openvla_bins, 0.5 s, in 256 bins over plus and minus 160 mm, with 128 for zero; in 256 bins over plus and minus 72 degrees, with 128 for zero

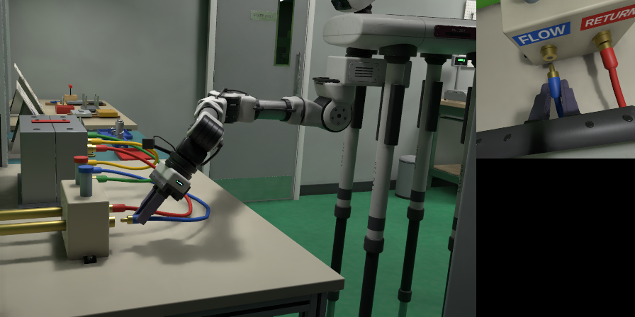R -206 123 1112, -61 79 -7, -38 -21 90, 17. Base. Camera 1281, 6 -98 -21

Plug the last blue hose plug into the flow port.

111 129 121 128 128 128 1 128 128 128
